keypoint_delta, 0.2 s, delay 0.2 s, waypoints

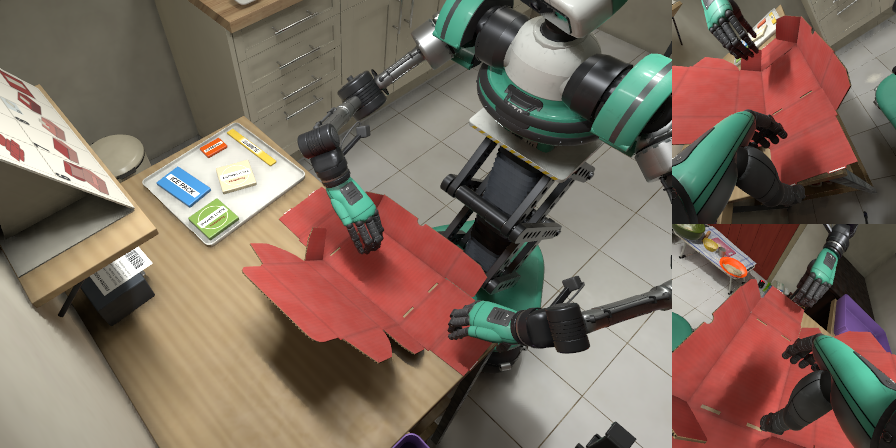R 30 851 625, -1 100 3, 66 3 -75, 83, tips 15 -2 124, 21 96 126, 4 96 125, -12 96 122, -28 95 107. L 260 903 403, -2 100 1, 80 2 -60, 68, tips 15 -5 124, 21 -88 126, 4 -88 125, -13 -89 121, -28 -91 109. Base. Camera 1785, -2 80 60, 100 3 0

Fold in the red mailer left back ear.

R506572483504500495498498502t500500500i500500500m500500500r500500500l500501500 L546521434501499508499500489t500500500i500500500m500500500r500500500l500499500 B500500500
